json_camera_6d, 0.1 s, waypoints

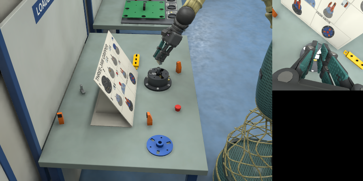R 118 -170 1416, -49 77 41, -35 -60 72, 11. Base. Camera 944, 0 -77 -63
{"arm": {"position": [0.118, -0.170, 1.416], "rotation": [-0.800, -0.210, -0.562, -0.349, -0.599, 0.721], "gripper": 0.011}, "base": [0.000, 0.000, 0.000]}

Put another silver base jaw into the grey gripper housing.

{"arm": {"position": [0.125, -0.147, 1.417], "rotation": [-0.784, -0.183, -0.594, -0.404, -0.576, 0.711], "gripper": 0.000}, "base": [0.000, 0.000, 0.000]}
